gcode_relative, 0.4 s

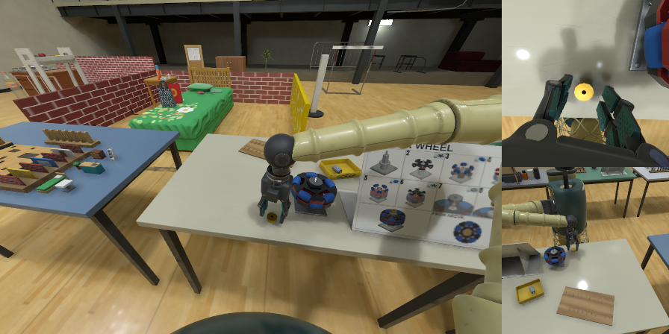R 494 -79 45, 0 0 -100, -41 -91 0, 54. Base. Camera 137 -1 493, 80 -1 -60, -1 -100 0

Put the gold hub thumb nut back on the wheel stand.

G91 G1 X-1.0 Y2.7 Z-12.3
